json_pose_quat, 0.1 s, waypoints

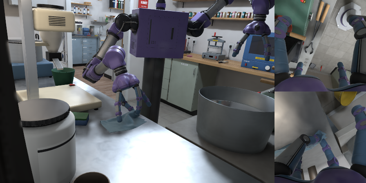R 556 -281 36, 38 32 -86, 67 55 50, 0, tips 0 -9 180, 116 0 177, -1 10 180, -115 0 177. L 444 406 299, 0 0 -100, 0 -100 0, 195, tips 0 110 179, 110 0 179, 0 -110 179, -110 0 179. Camera 1398 -534 414, -91 28 -31, 27 96 7
{"right": {"position": [0.556, -0.281, 0.036], "rotation": [0.108, 0.412, 0.873, 0.236], "gripper": 0.000, "thumb": [0.000, -0.009, 0.180], "index": [0.116, 0.000, 0.177], "middle": [-0.001, 0.010, 0.180], "ring": [-0.115, 0.000, 0.177]}, "left": {"position": [0.444, 0.406, 0.299], "rotation": [0.000, -1.000, 0.000, 0.000], "gripper": 0.195, "thumb": [0.000, 0.110, 0.179], "index": [0.110, 0.000, 0.179], "middle": [0.000, -0.110, 0.179], "ring": [-0.110, 0.000, 0.179]}}

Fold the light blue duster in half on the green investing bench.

{"right": {"position": [0.559, -0.280, 0.038], "rotation": [0.152, 0.510, 0.811, 0.243], "thumb": [0.000, 0.003, 0.173], "middle": [0.000, -0.007, 0.170]}}
